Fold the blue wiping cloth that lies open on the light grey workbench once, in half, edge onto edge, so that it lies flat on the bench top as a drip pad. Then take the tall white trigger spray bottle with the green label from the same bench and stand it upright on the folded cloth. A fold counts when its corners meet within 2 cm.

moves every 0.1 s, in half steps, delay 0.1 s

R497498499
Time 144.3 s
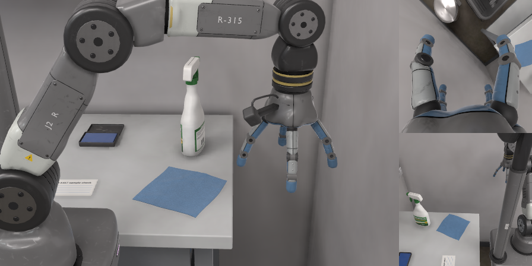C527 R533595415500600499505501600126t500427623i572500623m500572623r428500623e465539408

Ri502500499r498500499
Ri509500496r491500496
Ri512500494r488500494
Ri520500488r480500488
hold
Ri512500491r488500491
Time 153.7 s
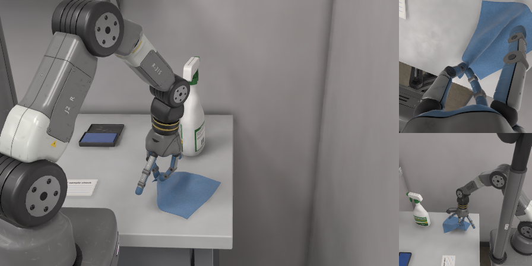C527 R475646488483598509588519456000t500494625i588500615m500507625r412500615e453545441

R545540469506500511500
R536550474505500509500
R524550482
R513542488m500491495
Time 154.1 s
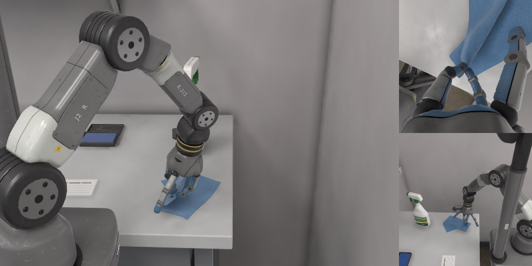C527 R484655482475596512586528457000t500494625i587500616m500507625r413500616e463551441

R504524492
R499508498
R497500499500500500500
hold
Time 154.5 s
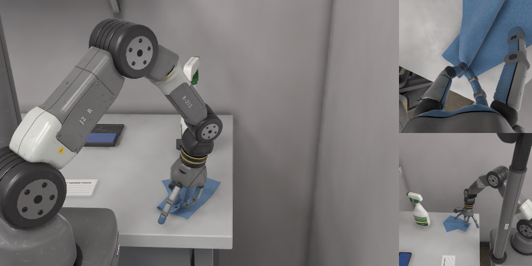C527 R486660482475596512586527457000t500494625i586500616m500507625r414500616e467554442

hold
Rt500503497i502500499m500495497r498500499
Rt500493498i506500496m500506498r494500496
Rt500483499i508500494m500515499r492500494
Rt500482499i508500494m500517499r492500494
Rt500487499
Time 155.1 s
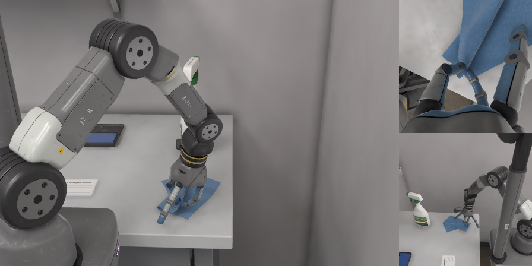C527 R486660482475596512586528456009t500488624i591500613m500510623r409500613e467554442

Rt500495499m500507500
hold
R499496498
R508486493
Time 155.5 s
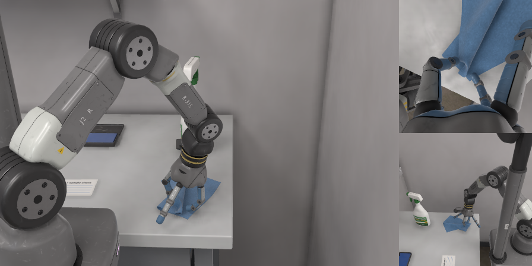C527 R486660482475596512586528456034t500476623i596500608m500523623r403500608e467554442

R517472488500498500500
R511458494501488497500
R497448505500478494500
R486460515499470490500
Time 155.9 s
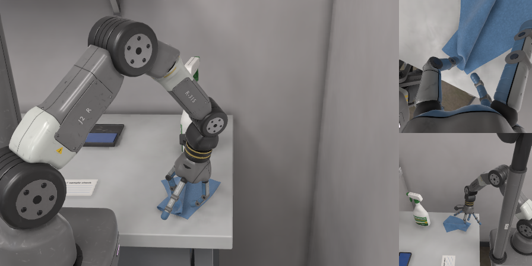C527 R488655481475596512587527460034t500476623i596500608m500523623r404500608e466552440

R481480521501466489500
R480496523501464489500
R481502525501464489500
R479504526501464489500
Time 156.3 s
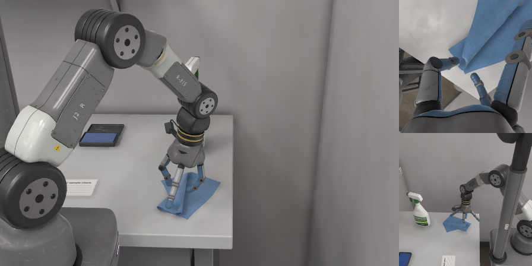C527 R485650485481598506596520483034t500476623i596500608m500523623r404500608e461550442

R476504529501464489500
R476504531501464489500
R476504529501464489500
R476504529501464489500
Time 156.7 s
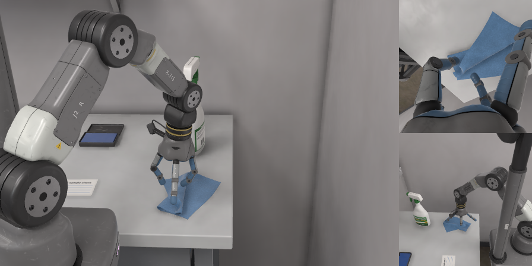C527 R481651491488599502599512510034t500476623i596500608m500523623r404500608e457551446

R477504528501466489500
R479506526501468491500
R481504525501470491500
R483502520501474491500
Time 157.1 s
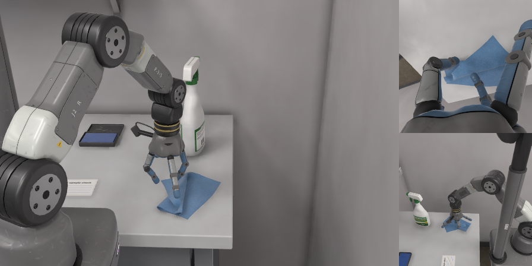C527 R476653498495600500593505535034t500476623i596500608m500523623r404500608e453553450

R486502515500480494500
R492500507501490497500
hold
R499498498500500500500
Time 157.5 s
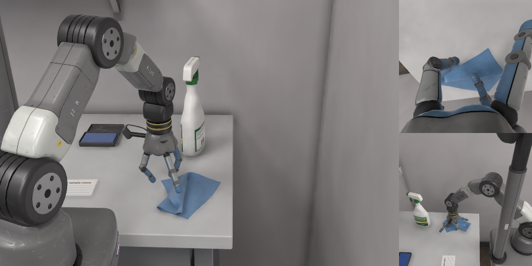C527 R474654502500600500587500549034t500476623i596500608m500523623r404500608e451554453

hold
hold
R506506511500504500500
R515518527500508500500
